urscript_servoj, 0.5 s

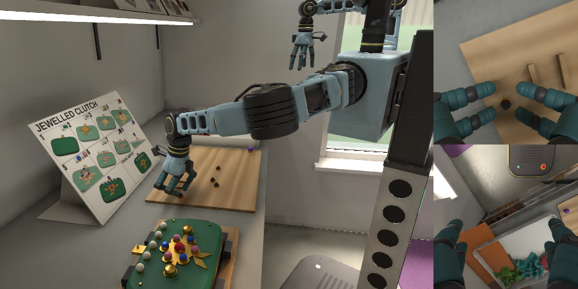R joints -1 140 24 114 -36 84 123, 365 -248 327, 0 0 -100, 0 100 0, 112, tips 19 -66 131, 19 66 131, -19 66 131, -19 -66 131. L joints 80 91 -98 105 -98 66 -66, 411 470 19, 14 2 -99, 15 -99 0, 22, tips 19 19 109, 19 -19 109, -19 -19 109, -19 19 109. Torso joints 628. Base. Camera -167 1001 476, 58 -73 -36, -78 -62 0
servoj([-0.0148, 2.4507, 0.4147, 1.9956, -0.6319, 1.4739, 2.1505]) # right
rq_move(0) # right
set_thumb([0.019, -0.066, 0.131]) # right
set_index([0.019, 0.066, 0.131]) # right
set_middle([-0.019, 0.066, 0.131]) # right
set_ring([-0.019, -0.066, 0.131]) # right
servoj([1.4010, 1.5899, -1.7044, 1.8324, -1.7094, 1.1503, -1.1487]) # left
rq_move(205) # left
set_thumb([0.019, 0.019, 0.109]) # left
set_index([0.019, -0.019, 0.109]) # left
set_middle([-0.019, -0.019, 0.109]) # left
set_ring([-0.019, 0.019, 0.109]) # left
set_torso([0.628])
set_base([0.000, 0.000, 0.0000])

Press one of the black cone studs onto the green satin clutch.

servoj([1.3846, 1.5807, -1.7148, 1.8229, -1.7172, 1.1227, -1.1448]) # left
rq_move(210) # left
set_thumb([0.019, 0.017, 0.109]) # left
set_index([0.019, -0.016, 0.109]) # left
set_middle([-0.019, -0.017, 0.109]) # left
set_ring([-0.019, 0.017, 0.109]) # left
set_base([0.000, 0.000, 0.0002])
